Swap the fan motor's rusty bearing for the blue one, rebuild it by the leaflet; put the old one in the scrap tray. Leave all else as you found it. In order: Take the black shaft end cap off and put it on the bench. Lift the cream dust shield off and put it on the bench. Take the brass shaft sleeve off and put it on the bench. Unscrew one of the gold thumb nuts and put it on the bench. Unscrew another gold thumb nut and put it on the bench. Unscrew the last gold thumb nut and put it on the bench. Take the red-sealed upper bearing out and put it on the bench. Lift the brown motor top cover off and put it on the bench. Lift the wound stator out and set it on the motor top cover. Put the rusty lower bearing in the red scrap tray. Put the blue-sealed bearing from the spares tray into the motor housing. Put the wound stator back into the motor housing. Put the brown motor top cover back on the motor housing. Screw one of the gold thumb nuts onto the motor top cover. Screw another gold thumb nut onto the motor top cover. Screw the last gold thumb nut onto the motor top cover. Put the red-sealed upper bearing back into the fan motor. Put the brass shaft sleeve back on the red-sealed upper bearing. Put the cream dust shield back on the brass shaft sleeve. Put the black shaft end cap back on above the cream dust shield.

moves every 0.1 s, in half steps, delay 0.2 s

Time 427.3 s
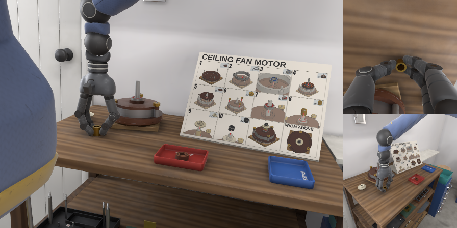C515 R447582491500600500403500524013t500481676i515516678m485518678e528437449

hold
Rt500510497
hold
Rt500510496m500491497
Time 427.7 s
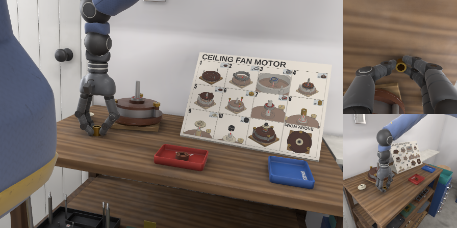C515 R447582491500600500403500524013t500481676i515516677m485517678e528437449

Rt500511496i500492498
Ri500492497m500490496
R497496499i500491497
R498478501t500511495
R500456504t500512495
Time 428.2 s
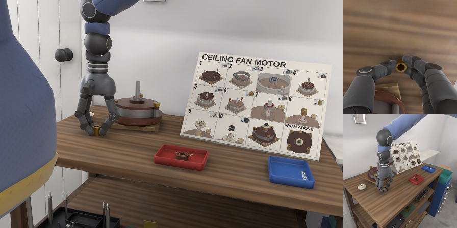C515 R447582491500600500403500524012t500482676i515516677m485517678e528437449

R510430513e510456482
R519410524t500513495i500490497m500488496e511442475
R525402534e514444473
R529404541i500490496e511448475
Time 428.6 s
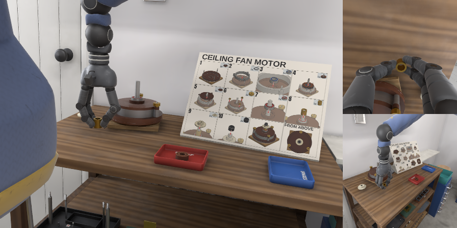C515 R449571493500600501403500524012t500482676i515516677m485517678e530428445

R535412551e506452478
R539422558e501464483
R542426563e498468485
R544430562e494472490
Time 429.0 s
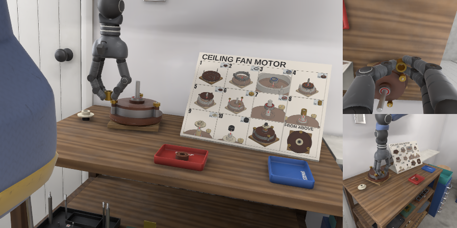C515 R455553502500600500403500524012t500482676i515515678m485517678e532419440

R547444567e491482496
R552462571e484494505
R545486564e484508512
R534506549e488518514
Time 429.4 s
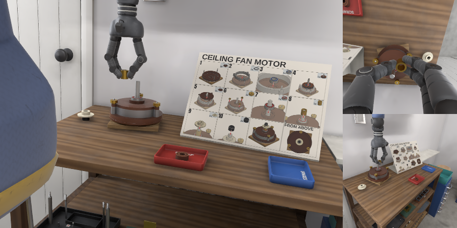C515 R466539516500600500403500524012t500482676i515515677m485517678e531412437

R518516526
R504516507
R499508498
hold
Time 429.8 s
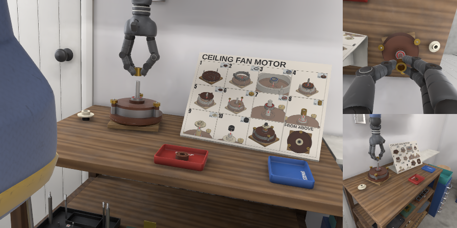C515 R474539528500600499403500524012t500482676i515515677m485517678e528414439

R496498498
hold
hold
hold
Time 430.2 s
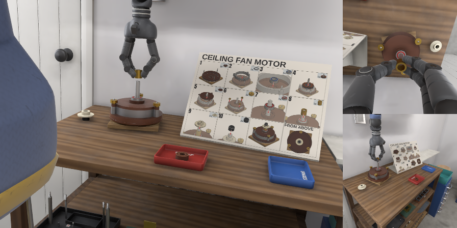C515 R474541528500600500403500524012t500482676i515515677m485517678e529415440

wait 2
R498502497
R498508497
R498510497
R496510498
R496508498
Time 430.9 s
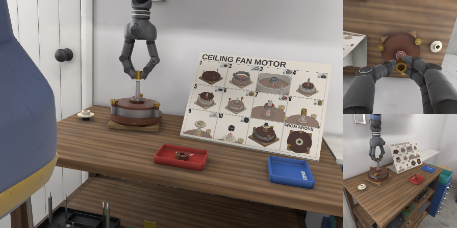C515 R474542527500600500403500524012t500482676i515515677m485517678e529416440

R497508499
R497508499
R497508499
R499508498
